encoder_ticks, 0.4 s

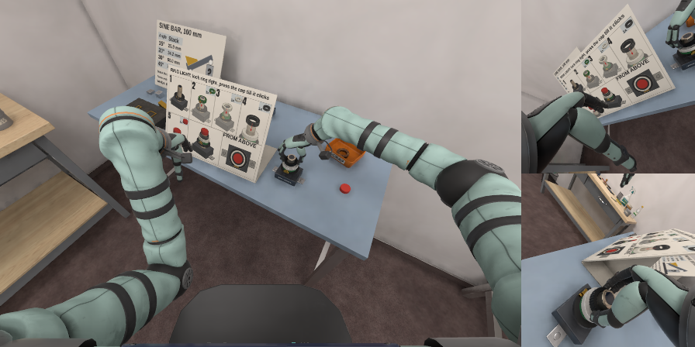R joints 60 41 -60 76 105 -60 -16, 544 -102 947, 0 0 -100, 38 93 0, 37, tips 13 13 104, 18 63 105, 4 63 105. L joints 29 -8 6 129 56 -156 62, 432 193 1064, 0 0 -100, -100 0 0, 81, tips 13 10 103, 18 -89 104, 3 -90 105. Torso joints 339. Base. Head 0 50. Camera 90 0 1462, 61 0 -79, 0 -100 0
2734,2514,1361,2908,3245,1362,1866,37,13,13,104,18,63,105,4,63,105,2372,1960,2118,3520,2688,270,2756,81,13,10,103,18,-89,104,3,-90,105,339,0,0,2048,2047,2617

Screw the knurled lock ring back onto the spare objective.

2735,2545,1293,3083,2789,1347,2681,22,14,32,100,17,50,102,4,56,103,2373,1959,2117,3519,2688,269,2756,81,13,10,103,18,-89,104,3,-90,105,339,0,0,2048,2047,2617
